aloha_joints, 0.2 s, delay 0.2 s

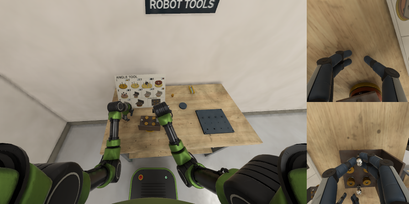R joints -27 7 116 -14 -88 -158, 488 -37 85, -5 1 -100, -100 -3 5, 4, tips 0 -11 145, 12 12 146, -12 9 146. L joints 3 5 107 22 -79 147, 544 203 33, 0 0 -100, 84 -54 0, 28, tips 0 23 146, 12 -22 147, -12 -22 146. Torso joints 607. Base. Head 0 52. Camera 109 1 786, 62 0 -79, 0 -100 0
[0.048, 0.095, 1.874, 0.386, -1.383, 2.572, 0.22, 0.000, 0.023, 0.146, 0.012, -0.022, 0.147, -0.012, -0.022, 0.146, -0.475, 0.114, 2.023, -0.251, -1.530, -2.765, 0.03, 0.000, -0.011, 0.145, 0.012, 0.012, 0.146, -0.012, 0.009, 0.146, 0.607, 0.000, 0.000, 0.000, 0.001, 0.901]

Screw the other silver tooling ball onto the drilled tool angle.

[0.048, 0.095, 1.874, 0.386, -1.383, 2.572, 0.22, 0.000, 0.023, 0.146, 0.012, -0.023, 0.147, -0.012, -0.022, 0.146, -0.473, 0.110, 2.021, -0.251, -1.524, -2.764, 0.00, 0.000, -0.008, 0.144, 0.012, 0.008, 0.145, -0.012, 0.007, 0.145, 0.607, 0.000, 0.000, 0.000, -0.001, 0.901]
